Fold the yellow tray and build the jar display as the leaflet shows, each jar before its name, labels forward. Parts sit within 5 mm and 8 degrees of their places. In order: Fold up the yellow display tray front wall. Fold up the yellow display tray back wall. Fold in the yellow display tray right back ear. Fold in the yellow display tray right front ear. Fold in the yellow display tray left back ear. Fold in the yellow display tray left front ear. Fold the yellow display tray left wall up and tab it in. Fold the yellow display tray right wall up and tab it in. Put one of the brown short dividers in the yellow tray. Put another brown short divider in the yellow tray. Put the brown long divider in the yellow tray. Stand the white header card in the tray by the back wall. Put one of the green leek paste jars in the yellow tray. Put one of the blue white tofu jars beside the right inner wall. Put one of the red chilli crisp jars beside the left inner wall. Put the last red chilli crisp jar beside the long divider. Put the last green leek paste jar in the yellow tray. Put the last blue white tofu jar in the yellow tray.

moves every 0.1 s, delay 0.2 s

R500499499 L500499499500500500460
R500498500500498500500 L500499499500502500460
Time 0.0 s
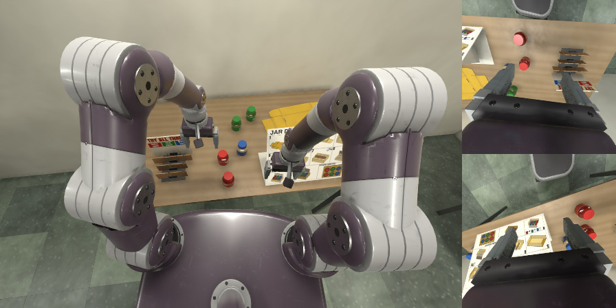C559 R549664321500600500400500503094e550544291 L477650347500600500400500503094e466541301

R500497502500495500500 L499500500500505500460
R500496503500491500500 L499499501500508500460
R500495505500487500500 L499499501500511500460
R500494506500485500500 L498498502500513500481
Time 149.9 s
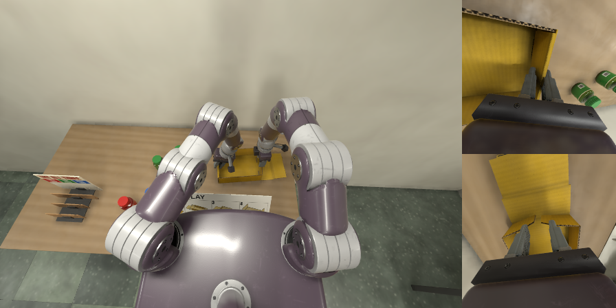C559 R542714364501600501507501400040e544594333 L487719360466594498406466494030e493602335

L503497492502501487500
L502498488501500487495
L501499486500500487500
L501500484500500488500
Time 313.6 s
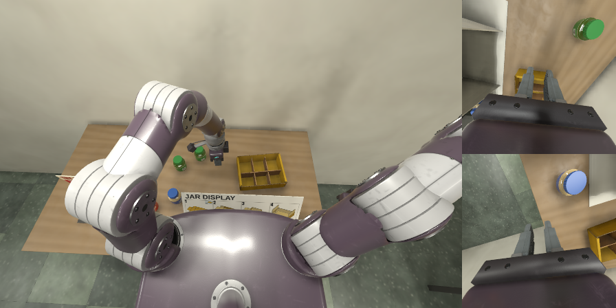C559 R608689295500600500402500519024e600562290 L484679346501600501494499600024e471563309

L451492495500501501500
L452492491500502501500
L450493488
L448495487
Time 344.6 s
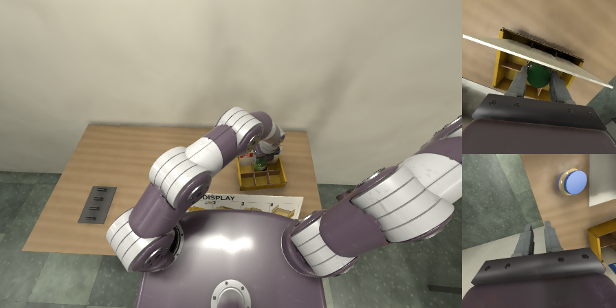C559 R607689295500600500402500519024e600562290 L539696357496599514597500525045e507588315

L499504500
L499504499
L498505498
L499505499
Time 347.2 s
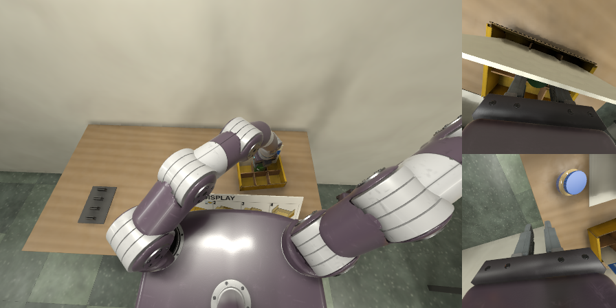C559 R608689295500600500402500519024e600562290 L539708357496599514597500525045e509598317

hold
hold
L499499499500500499517
hold
hold
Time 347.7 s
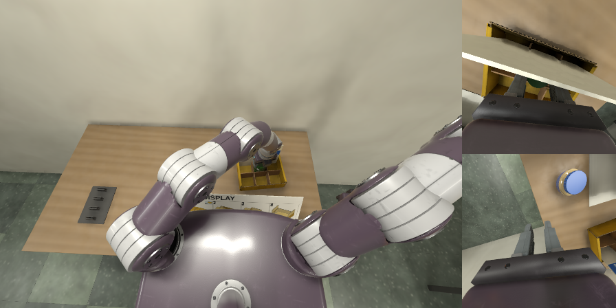C559 R607689295500600500402500519024e600562290 L539708357497599514597500525060e509598317

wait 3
L500495499
L500490498
L499485497
L497481497
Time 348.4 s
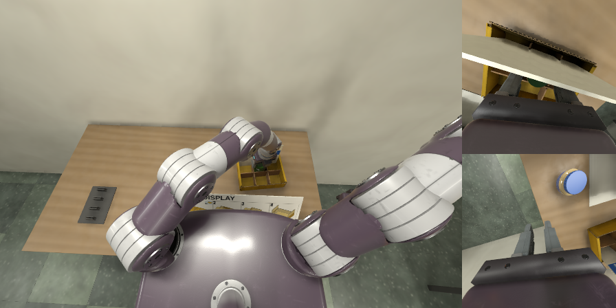C560 R607689295500600500402500519024e600562290 L539707357497599514597499525062e509596316

L493478494500497501500
L489479491500494500500
L485484488500489500500
L481489486500485500500
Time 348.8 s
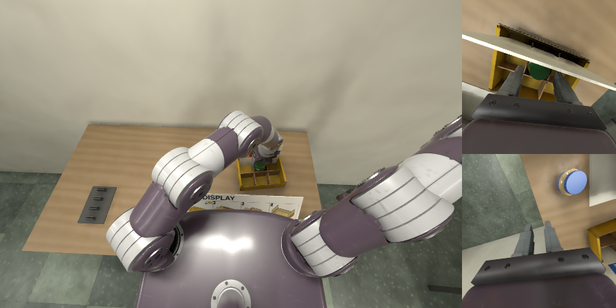C559 R607689295500600500402500519024e600562290 L537699355496599514596499528062e507587314

L478493487500482500500
L477496489499481500500
L476497490499481501500
L475497491500481501500
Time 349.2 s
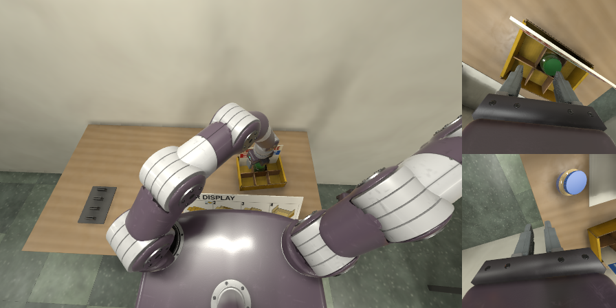C559 R608689295500600500402500519024e600562290 L529695350494599513587499549062e503581313

L475496491500481500500
L474497491500482500500
L473498492500481500500
L473500493500481500500
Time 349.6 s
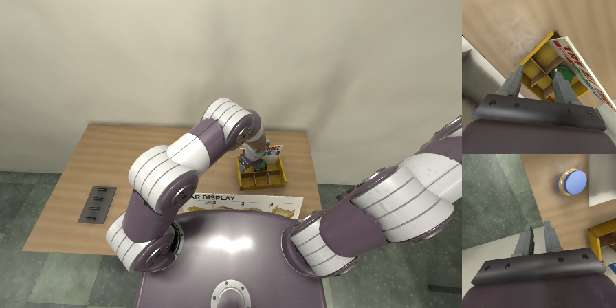C559 R608689295500600500402500519024e600562290 L519693347491599511570499571062e499577313

L473499495499481500500
L474498496499482501500
L474498497500482501500
L474499497500481500500
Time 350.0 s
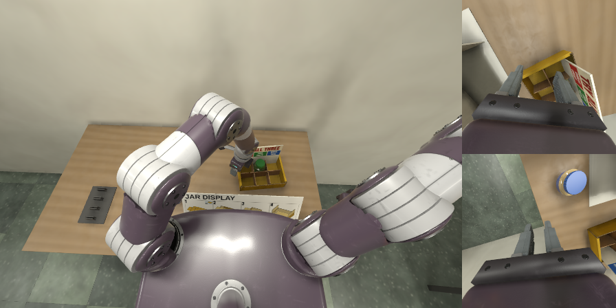C559 R608689295500600500402500519024e600562290 L508693345489599507547499588062e494575314

L473499497500481500500
L472498498500482500500
L472499499500482500500
L471501499500481501500
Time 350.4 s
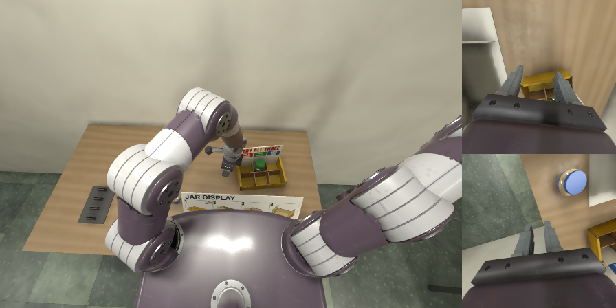C559 R608689295500600500402500519024e600562290 L497693344487599504521499598062e487573316

L471501498500481501500
L471501496500482500500
L471500496500482500500
L473500497500482500500
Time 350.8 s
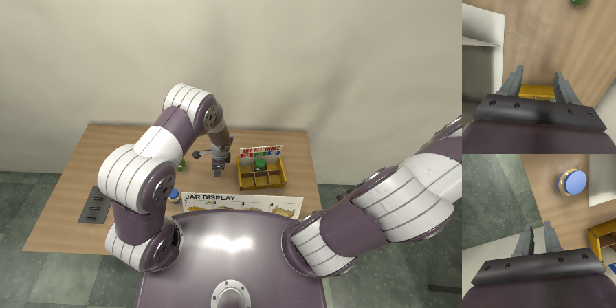C559 R608689295500600500402500519024e600563290 L485693343486599500493499600062e480572318

L475500497500482500500
L477500497500481501500
L477500496500481501500
L477500495500482500500
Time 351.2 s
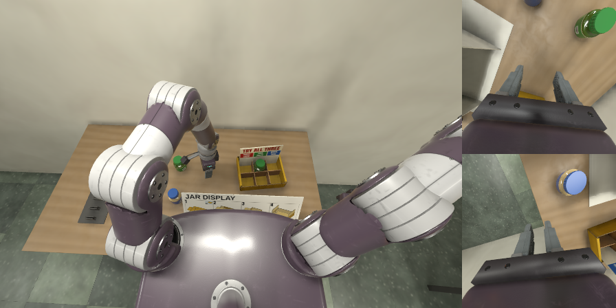C559 R608689295500600500402500519024e600563290 L474694342488599496466500594062e472572320

L477500493500482500500
L477501492500481500500
L478501492500481500500
L478501492500482501500
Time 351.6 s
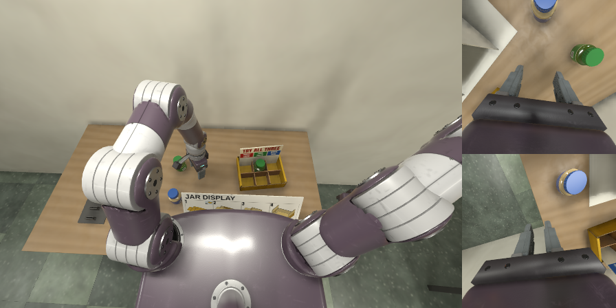C559 R608689295500600500402500519024e600563290 L464694340489599492441500581062e465572321

L478500491500482501500
L478500489500482500500
L479501488500482500500
L479502489500481500500
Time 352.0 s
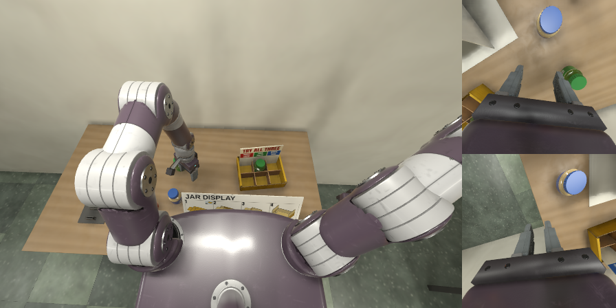C559 R608689295500600500402500519024e600563290 L455695337491599490421500561062e457572320

L480502487500481500500
L482502485500482500500
L483502483500482501500
L485502482500482501500
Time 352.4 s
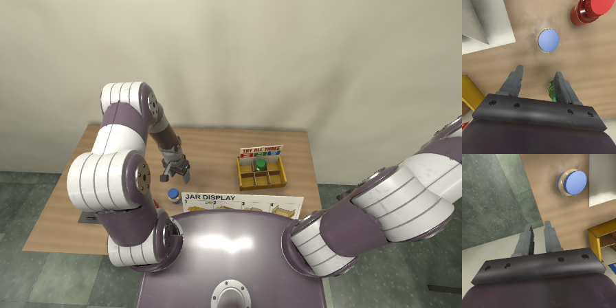C559 R608689295500600500402500519024e601563290 L446696332495599488407500536062e450572319

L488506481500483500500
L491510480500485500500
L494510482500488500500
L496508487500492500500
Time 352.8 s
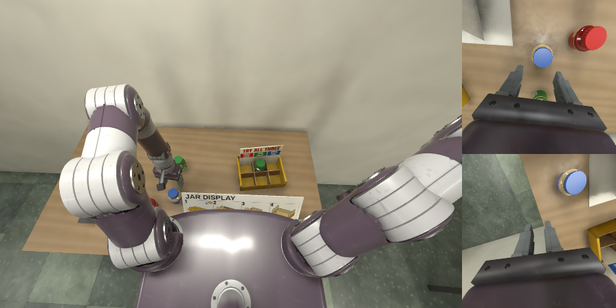C559 R608689295500600500402500519024e601563290 L440698325499599487401500511062e444574317

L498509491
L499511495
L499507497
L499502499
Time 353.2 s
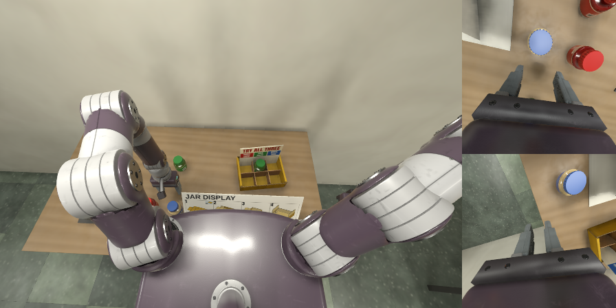C559 R608689295500600500402500519024e601563290 L439703320500599487400500501062e442577318

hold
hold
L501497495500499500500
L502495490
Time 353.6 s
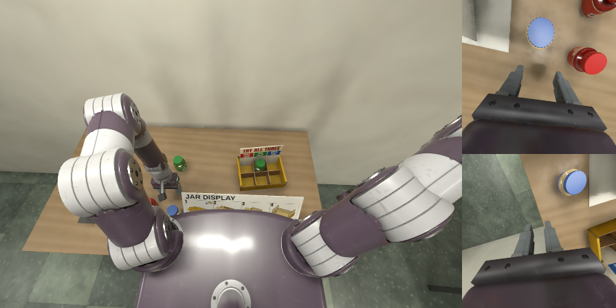C559 R608689295500600500402500519024e601563290 L439704319500599487400500501062e441578318

L502494486500499500500
L502494483500499500500
L502495482500498500500
L502498481
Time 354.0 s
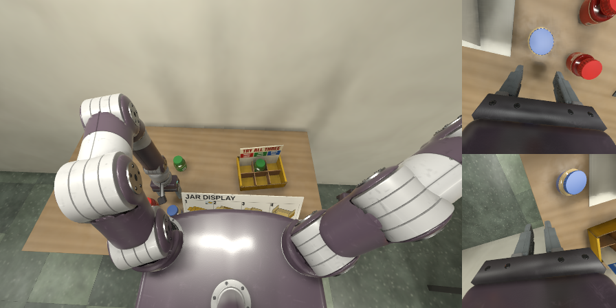C559 R608689295500600500402500519024e600563290 L440702314500599487400500499062e442575314

L501501481500498500500
L501503481
L501503482500498500500
L500504484
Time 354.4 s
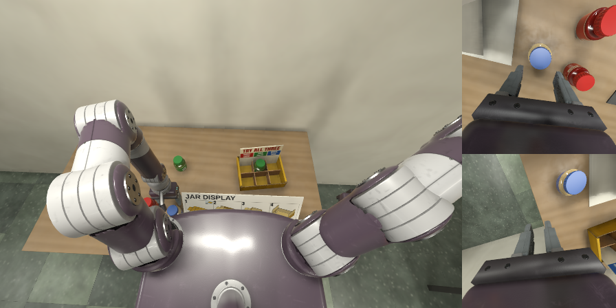C559 R608689295500600500402500519024e600563290 L441702306500599487400500497062e442576308

L500504489
L500504492499499500500
hold
hold
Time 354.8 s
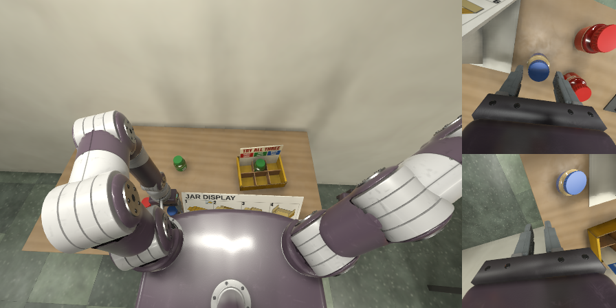C559 R608689295500600500402500519024e600563290 L441704301501599487400500495062e442577304

hold
L500504500
L500508500
L500509500
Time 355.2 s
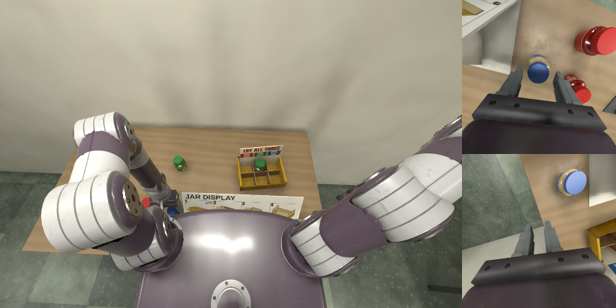C559 R608689295500600500402500519024e601563290 L441705301501599486400500494062e442578304

L500508501
L500506501
L500505500
hold
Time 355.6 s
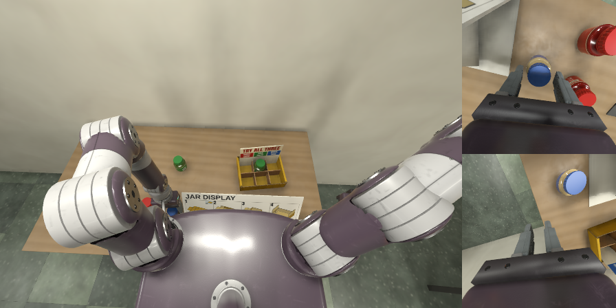C559 R608689295500600500402500519024e601563290 L441709302501599486400500494062e442582305

hold
hold
L499500500500500500494
hold
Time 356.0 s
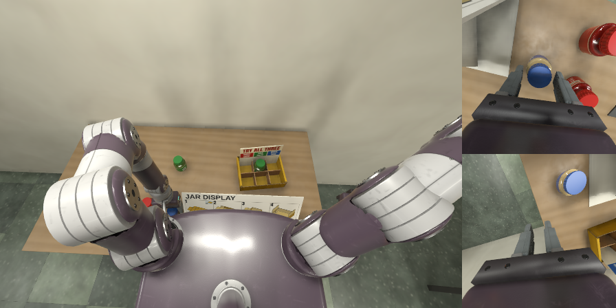C559 R608689295500600500402500519024e601563290 L441709302500599486400500494062e442583305

L500499500500500500494
L500499499
L499500499501500500494
L499500499
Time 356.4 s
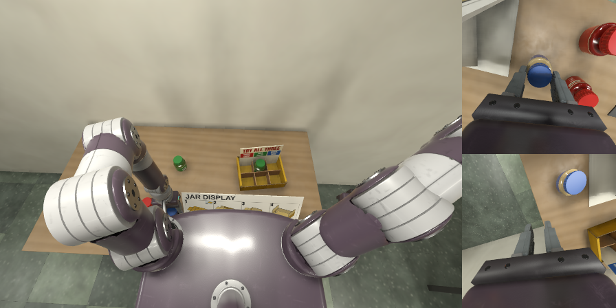C559 R608689295500600500402500519024e601563290 L441709302500599486400500494050e443583305

L499500499500500500494
hold
L500500500500500500494
hold
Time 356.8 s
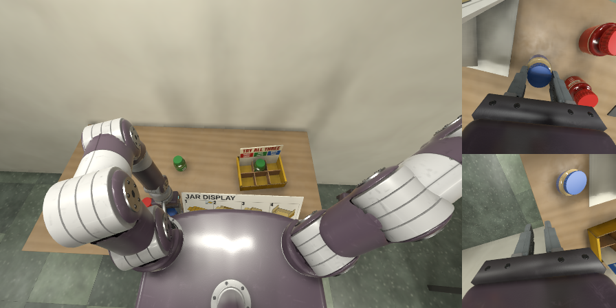C559 R608689295500600500402500519024e600563290 L441709302500599487400500495045e442583305

hold
hold
hold
L499490500
L499480501500501500500
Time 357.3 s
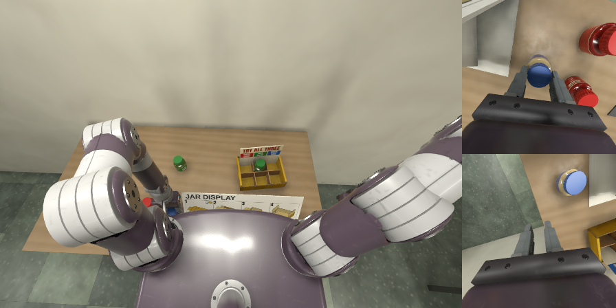C559 R608689295500600500402500519024e601563290 L441709302500599487400500495045e443583305

L498472507500505500500
L497467513500509500500
L497467522499511500500
L499472529499513500500
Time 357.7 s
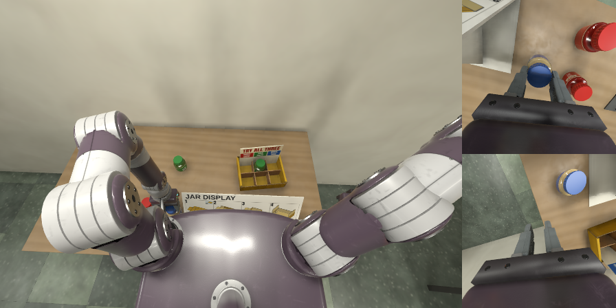C559 R608689295500600500402500519024e601563290 L441700304499599487400499500045e443572305

L502480530500516499500
L504487528500518499500
L505490527500518500500
L506491526500518500500
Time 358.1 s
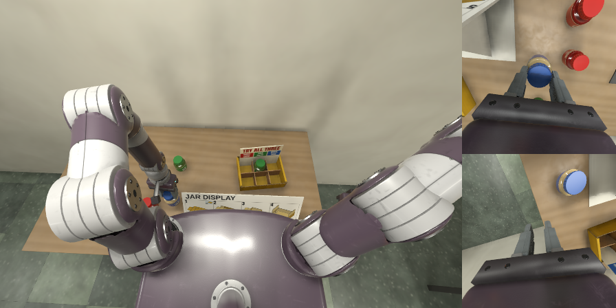C559 R608689295500600500402500519024e601563290 L441689316497599487402500521045e446564310

L508492524501518500500
L510493524501518500500
L511494523500519500500
L512495522500519500500
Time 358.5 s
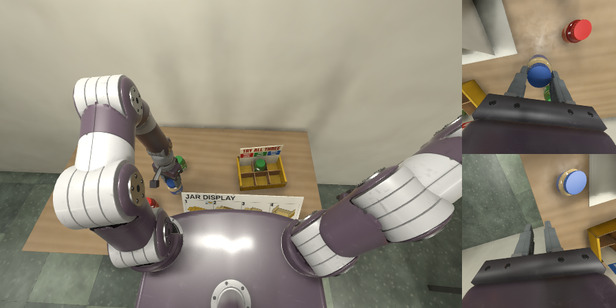C559 R608689295500600500402500519024e601563290 L445686327493599488412499547045e452562314

L513497520501518500500
L513497517501518499500
L513497515500518499500
L512497512500518500500
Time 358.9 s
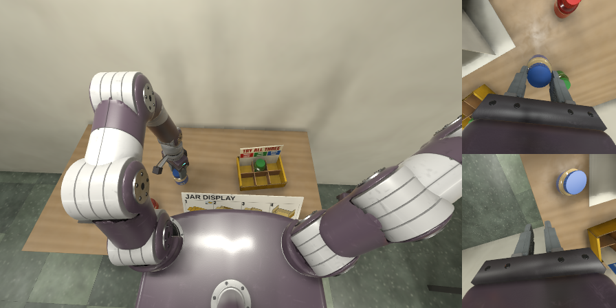C560 R608689295500600500402500519024e600562290 L450685337490599490428499569045e457563316

L515497510501518500500
L518497508501518500500
L522497506500519500500
L526497504500518500500
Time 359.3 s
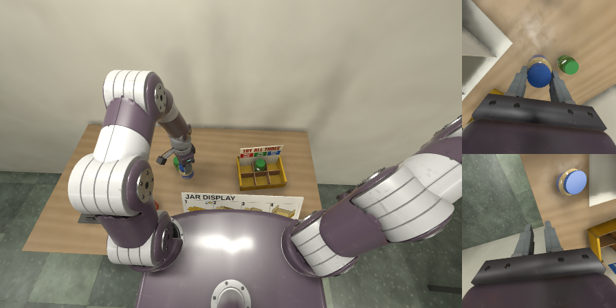C560 R608689295500600500402500519024e600562290 L457684342488599494449499586045e462563317

L530498503500518499500
L533499501500518499500
L535499499500518500500
L537498499500519500500
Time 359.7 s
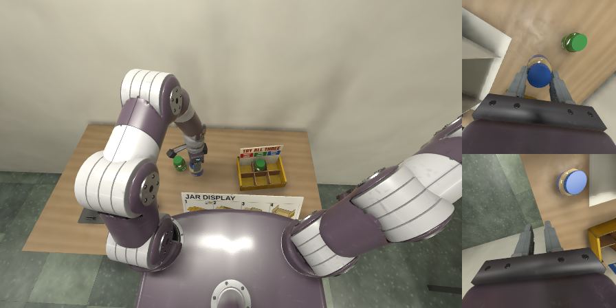C559 R608689295500600500402500519024e600562290 L469683344486599497475499597045e471563316

L538498499500519499500
L538498499500518499500
L534498499500518499500
L531498499500518499500
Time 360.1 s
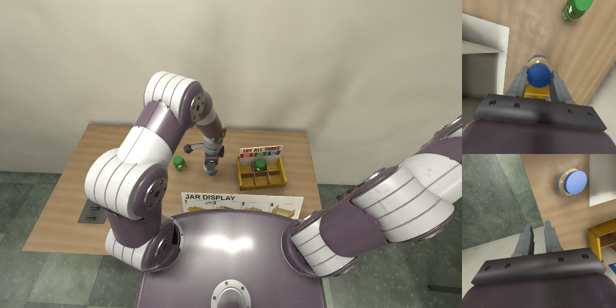C559 R608689295500600500402500519024e600562290 L485683344485599501503499600045e481564314

L527499499500518499500
L526499501500518500500
L523499503500518500500
L521499502500519499500
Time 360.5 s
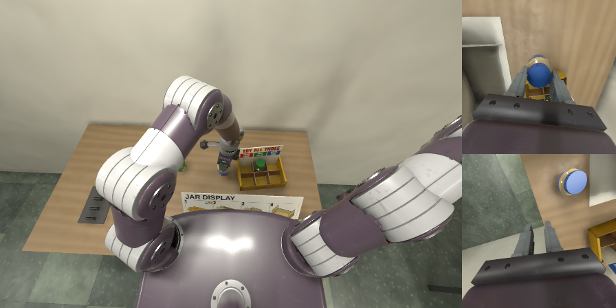C559 R608689295500600500402500519024e600562290 L499683344486599505530500595045e489565312

L521498502501518499500
L521498501501518500500
L520498501500518500500
L520499501500519500500
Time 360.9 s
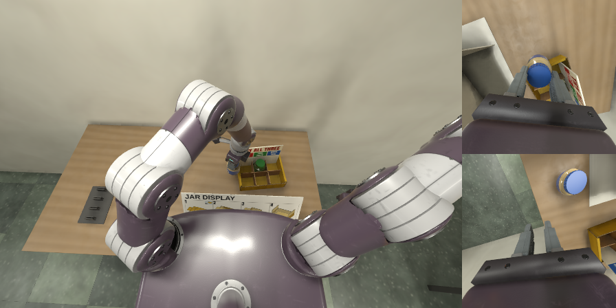C560 R608689295500600500402500519024e600562290 L509683345488599509555499583045e493567311

L520500501500518500500
L521499502500518499500
L523498502500518499500
L525497502500518499500
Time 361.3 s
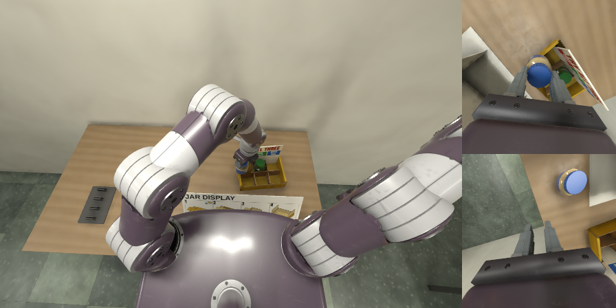C559 R608689295500600500402500519024e600562290 L518683346490599511576500565045e498569310

L528498502500518500500
L531499502501518500500
L537500505501517499500
L540501509500516499500
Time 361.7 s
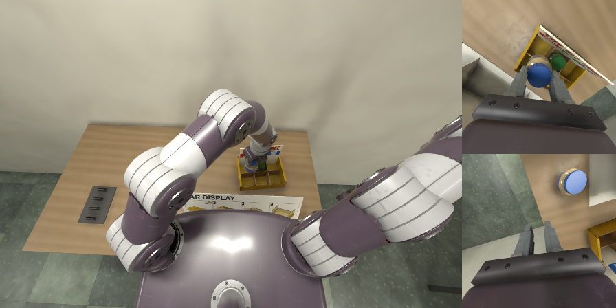C559 R608689295500600500402500519024e600562290 L530683347494599513591500542045e503572309

L540501512500517499500
L537502514501516499500
L531507515501511499500
L523512514501507499500
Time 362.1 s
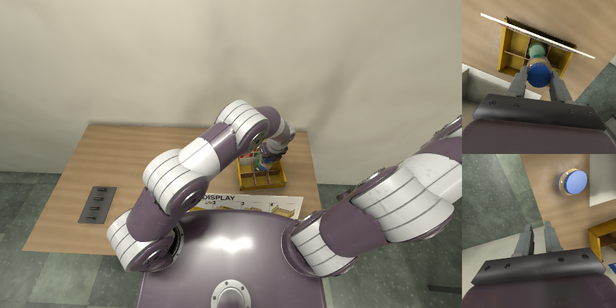C559 R608689295500600500402500519024e600562290 L547684352497599514598500517045e510581310

L512515509
L503514505
L499507502
hold
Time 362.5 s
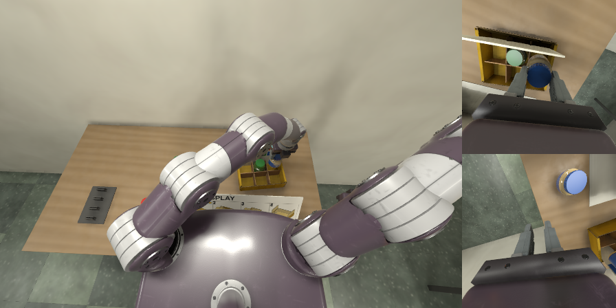C560 R607689295500600500402500519024e599562290 L555690356499599514600500508045e514591312

hold
hold
L499499499
L499500501499501500500
L498501503
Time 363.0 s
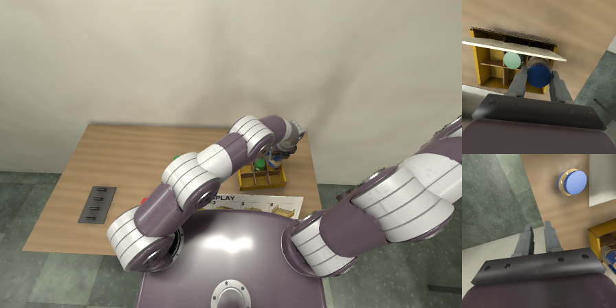C559 R607689295500600500402500519024e600562290 L556691357499599515600500509045e514592313

L498502503499501500500
L499503501
L499504500500501500500
L499504499
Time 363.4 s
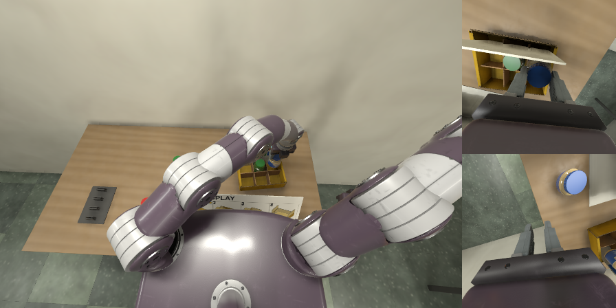C560 R607689295500600500402500519024e600562290 L555692358499599513600500507045e514594314

L499503499
L499503499
L498504500
L498505500
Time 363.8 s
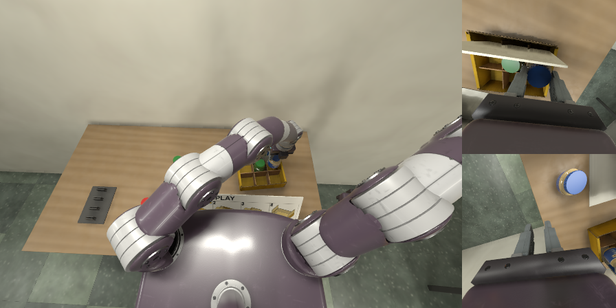C559 R607689295500600500402500519024e600562290 L555695358499599513600500506045e514596314

L499505499
L500504499
L500503499
L499504499
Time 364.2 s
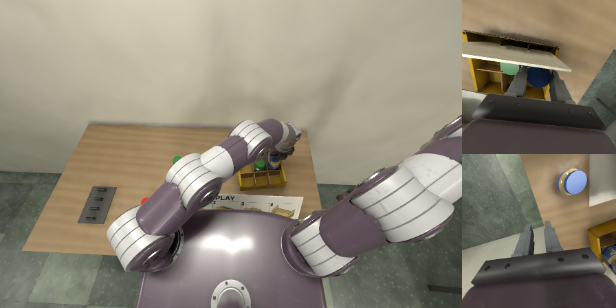C560 R607689295500600500402500519024e600562290 L555698359499599513600500506045e514599314

L498504500
L498504500
L499504499
L499504499
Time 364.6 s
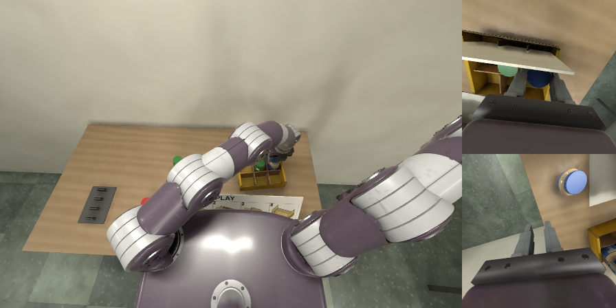C559 R607689295500600500402500519024e600562290 L555700359499599513600500506045e514601315

L499503499
L499504499
L499505498
L499504498
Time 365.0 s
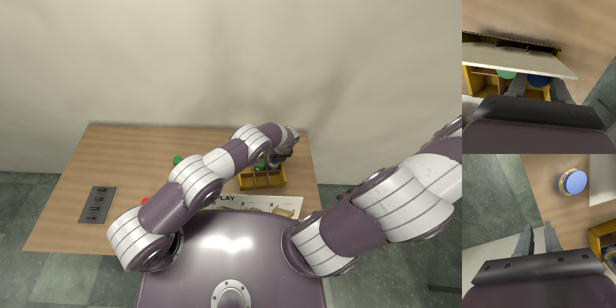C560 R607689295500600500402500519024e600562290 L555702359499599513600500506045e514603315

L499504499
L499504499
L499503499
L499503499
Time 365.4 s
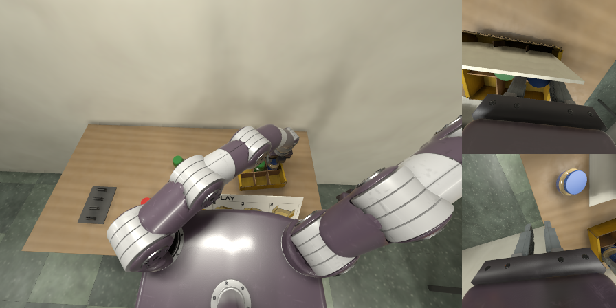C559 R607689295500600500402500519024e600562290 L555705359499599513600500506045e514605315

L499502499
L499501499
L499501499
L499502498
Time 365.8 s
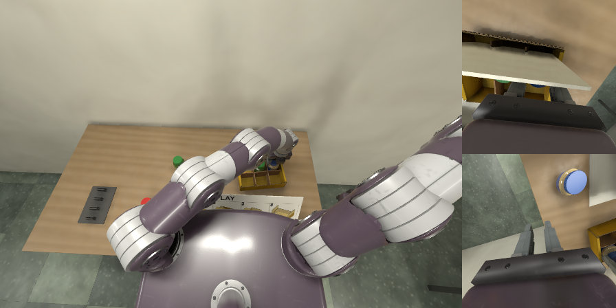C560 R607689295500600500402500519024e600562290 L555707359499599513600500506045e514607315

L499501498
L499501499
hold
L498499499
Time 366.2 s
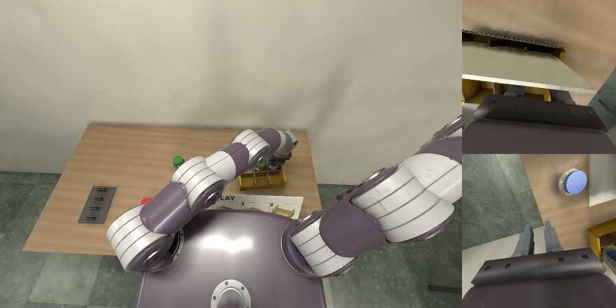C560 R607689295500600500402500519024e600562290 L555708359499599513600500506045e515608315

L498500499
L499500500
L499498499
hold
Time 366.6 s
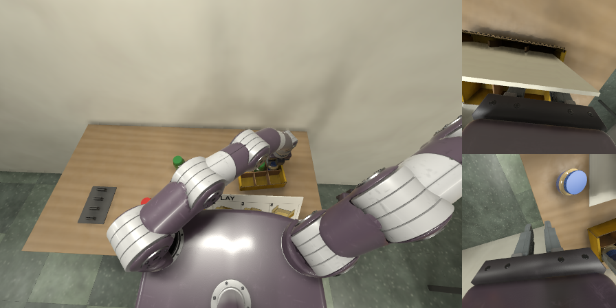C559 R607689295500600500402500519024e600562290 L555709359499599513600500506045e515608315

hold
hold
hold
hold
